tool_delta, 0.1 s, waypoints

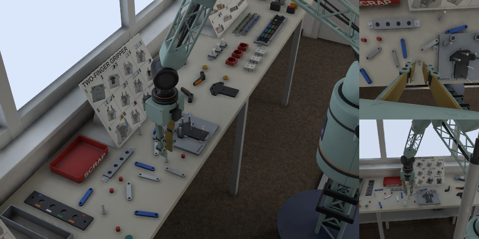R -46 1231 1286, 0 100 0, 61 0 79, 26. Base. Camera 2105, 0 65 76, 100 0 0

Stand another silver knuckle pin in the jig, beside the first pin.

R500500518500500500500 B500500500
